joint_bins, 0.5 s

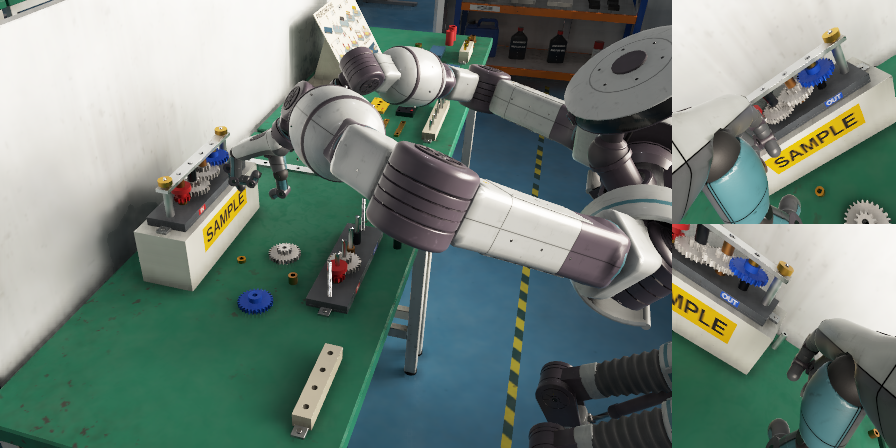R joints 123 41 -70 103 58 -84 54, 843 -116 155, 7 0 -100, 100 7 7, 34, tips 24 21 138, 23 96 140, 9 54 92. L joints -16 140 59 103 78 -60 69, 839 154 187, 7 0 -100, -100 -5 -7, 33, tips 24 -21 139, 23 -95 140, 8 -55 93. Torso joints 280. Base. Camera 265 1194 877, 30 -78 -55, -93 -36 0

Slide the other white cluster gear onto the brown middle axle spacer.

128 128 128 126 128 128 128 73 128 128 128 128 128 128 128 128 128 101 132 133 148 93 123 165 71 128 128 128 128 128 128 128 128 128 128 128 128 128
